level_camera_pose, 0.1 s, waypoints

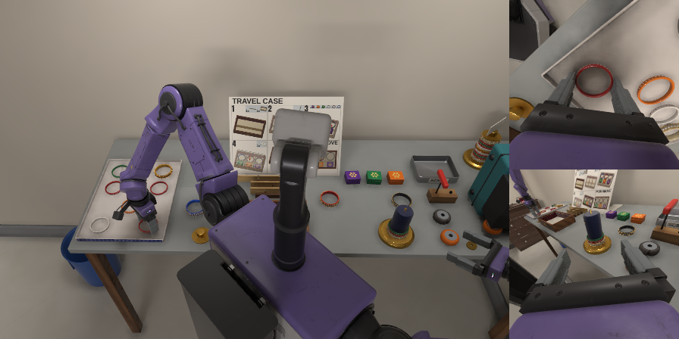R 576 981 641, -69 21 69, 71 0 71, 94. L -390 1076 812, 0 100 0, -69 0 73, 66. Base. Camera 1858, -2 71 70, 100 2 0
R644745410431521569571500571094 L402769453500600500431500573066 B500500500

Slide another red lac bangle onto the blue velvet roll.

R644745410430521569570500571094 L403754453500600500431500573064 B501500500
